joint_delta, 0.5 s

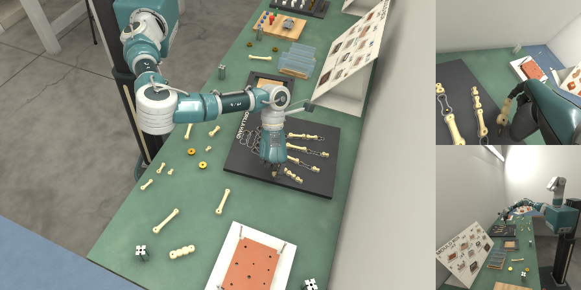R joints 109 67 -118 101 61 -92 113, 522 -424 75, 1 1 -100, 20 -98 -1, 37, tips 15 12 124, 15 83 125, 6 45 63, -10 43 56, -22 42 51. Torso joints 655. Base. Camera 439 -959 877, -10 59 -80, 99 16 -1

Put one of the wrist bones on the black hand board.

R475443521678622347850485t501512499i501488499m500500500r500500500l501499500 B500500500
